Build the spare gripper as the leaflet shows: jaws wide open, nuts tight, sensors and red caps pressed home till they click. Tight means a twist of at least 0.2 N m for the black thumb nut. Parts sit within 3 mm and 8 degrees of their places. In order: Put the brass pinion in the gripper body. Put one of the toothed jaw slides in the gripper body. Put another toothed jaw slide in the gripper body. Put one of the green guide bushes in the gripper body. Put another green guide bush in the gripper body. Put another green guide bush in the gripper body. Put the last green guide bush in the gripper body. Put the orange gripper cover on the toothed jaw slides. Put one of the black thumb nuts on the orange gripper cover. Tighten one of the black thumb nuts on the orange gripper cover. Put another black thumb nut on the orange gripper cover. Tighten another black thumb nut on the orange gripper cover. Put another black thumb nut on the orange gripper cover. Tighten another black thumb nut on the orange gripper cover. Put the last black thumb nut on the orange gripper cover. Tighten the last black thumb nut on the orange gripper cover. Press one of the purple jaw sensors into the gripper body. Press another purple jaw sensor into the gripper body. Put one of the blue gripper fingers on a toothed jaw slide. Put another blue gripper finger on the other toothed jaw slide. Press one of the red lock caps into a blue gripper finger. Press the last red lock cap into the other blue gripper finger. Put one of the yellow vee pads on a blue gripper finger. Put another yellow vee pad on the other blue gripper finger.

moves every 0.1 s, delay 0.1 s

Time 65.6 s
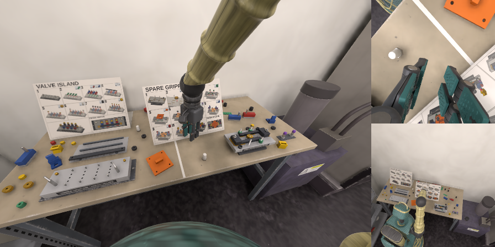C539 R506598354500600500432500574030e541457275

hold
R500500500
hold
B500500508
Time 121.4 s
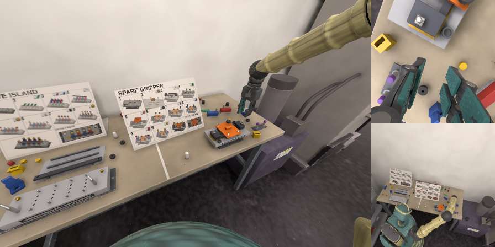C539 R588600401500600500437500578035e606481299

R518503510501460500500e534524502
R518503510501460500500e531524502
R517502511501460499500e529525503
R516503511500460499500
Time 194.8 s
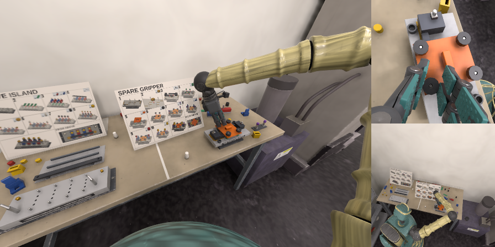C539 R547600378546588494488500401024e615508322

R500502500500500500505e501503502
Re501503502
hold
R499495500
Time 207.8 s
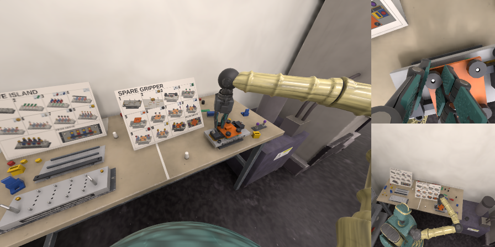C539 R545603378500600500597500475021e647545316

R499499500500551500500e499493498
R499499500500551500500
R499499500500551500500e498491498
R499499500500551500500
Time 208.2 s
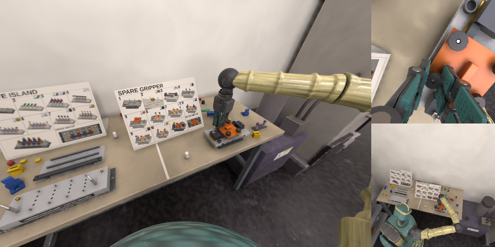C539 R545603378500600500551500414021e646540315

R499499500500551500500e498491498
R499499500500551500500
R499499500500551500500e497490498
R499499500500551500500
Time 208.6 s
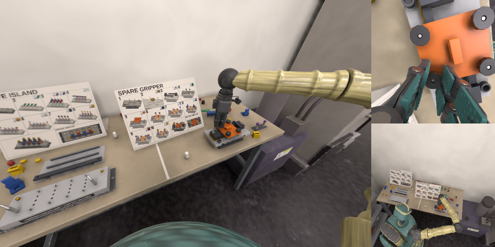C539 R545603378500600500475500403021e645536314

R499499500500552500500e497490498
R499499500500551500500
R499499500500551500500e497489497
R499499500500552500500
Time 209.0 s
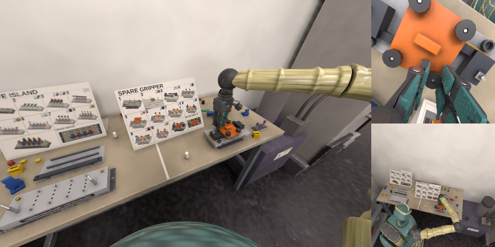C539 R545603378500600500414500449021e644531312

R499499500500551500500e496488497
R499499500500551500500
R499499500500551500500e495487497
R499499500500551500500
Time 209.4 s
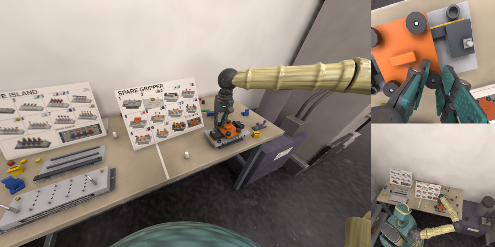C539 R545603378501600500403501525021e642525311

R499499500500551500500e495487496
R499499500500552500500
R499499500500551500500e494486496
R499499500500551500500
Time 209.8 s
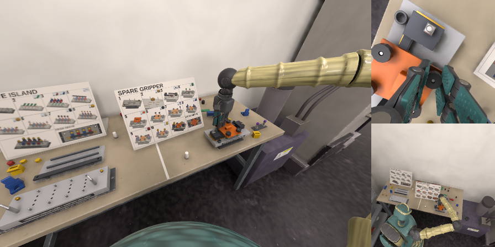C539 R545603378501600500449500586021e639519309

R499499500500551500500e493484495
R499499500500545500500
R499499500500530500500e496490497
R499499500500518500500
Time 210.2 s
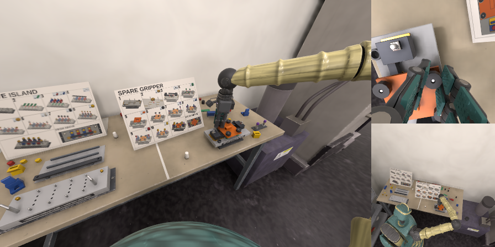C539 R545603378500600500516500599021e636512308

R499499500500515500500
R499499500500515500500e498495498
R499499500500514500500
R498499499500514500500e482473493
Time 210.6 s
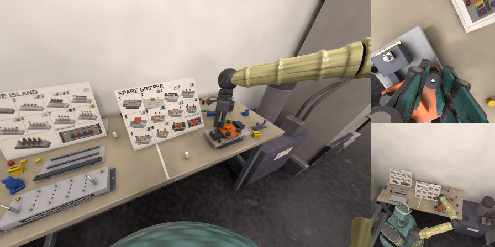C539 R545603378500600500539500592021e634510307

R497499499500514500500e458445484
R497499499500516499500e440432480
R498499499500518499500e431436480
R498499499500518499500e429445482
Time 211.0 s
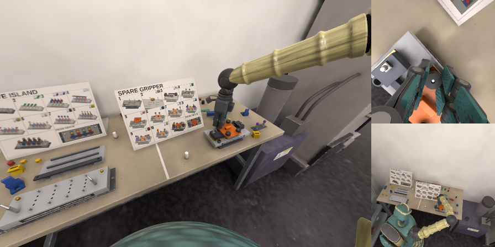C539 R545603378499600500560501580021e619491302

R498499499500518499500e431456485
R498499499500518499500e434466488
R498499499500518499500e436473489
R498499499500521499500e431477490
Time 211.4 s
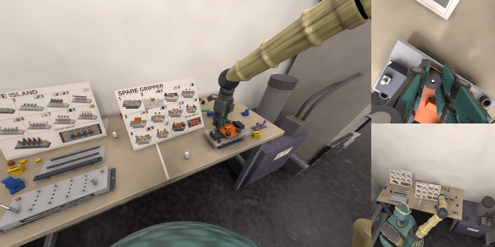C539 R545603378499600500580501560021e591472296

R498500499500525499500e423480491
R498500499499527498500e419486492
R499500499499527498500e419493493
R499500499500527499500e419499494
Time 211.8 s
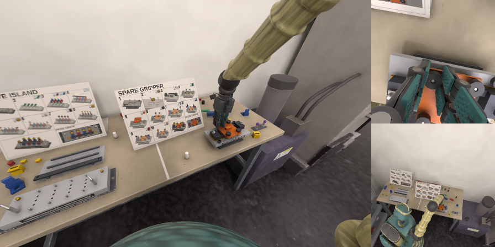C539 R545603378499600500597501526021e561463292

R499500499500527498500e419506495
R499500499500520498500e438508497
hold
hold
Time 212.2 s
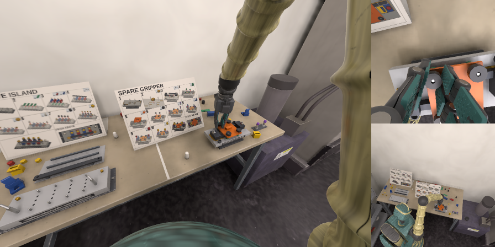C539 R546603378500600500600500493021e531465290

R499500500
R499500500500500500510
R499500500500500500509
hold
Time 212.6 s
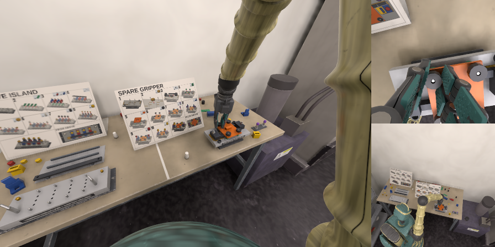C539 R545603378500600500600500492027e530465290

hold
hold
R500495499500498500500
R500487499500494500507
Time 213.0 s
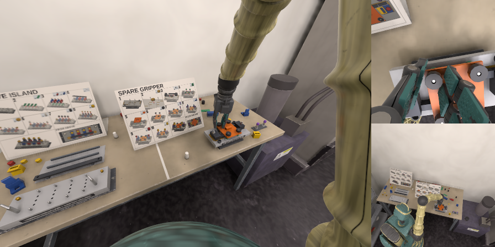C539 R545603378500600500600500493030e529465290

R500487500500478500500
R500494500499458500500
R500500500499446500500e551495503
R500501500500443500500
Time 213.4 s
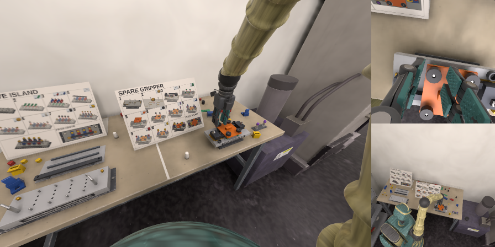C539 R545599378500600500593500537037e538462288

R499499500500443500500e557501504
R499499500500442500500
R500500500500443501500
R500500500500443501500e556510507
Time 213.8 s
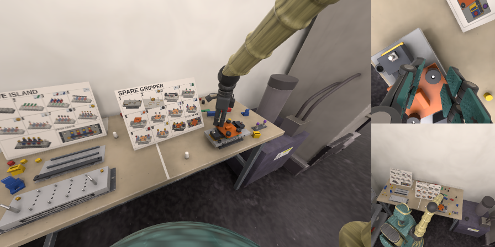C539 R545599378500600500529500596037e562462290

R500499500500443500500e556514509
R500500500500443500500
R499500500500443500500e552521509
R499500500500443500500
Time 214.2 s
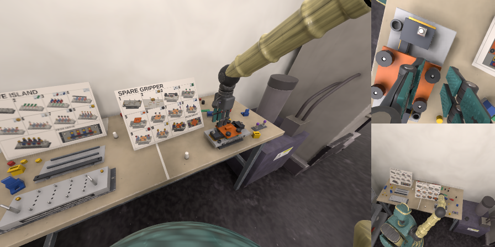C539 R545599378500600500445500584037e586468292

R500500500500443500500e547526510
R500500500499443500500
R500500500499442500500e541529511
R500501500500443500500
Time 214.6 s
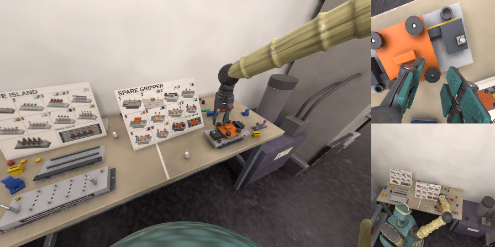C539 R545599378500600500401500511037e606479296

R500501499500443500500e534529510
R499500499500443500500
R499500500500443500500e527529509
R499500500500444500500
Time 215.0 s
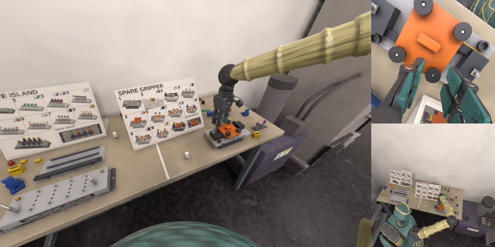C539 R545599378500600500428500430037e621492301

R500500500500445500500e521526508
R500500499500446500500
R500501500500446500500e516523508
R499500500500447500500
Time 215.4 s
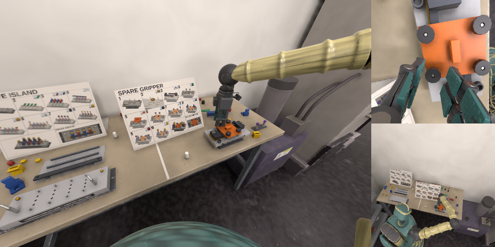C539 R545599378500600500505500400037e631503304

R499500500499448500500e512522507
R500500499500448500500
R500501500500448500500e511519505
R499500500500448500500
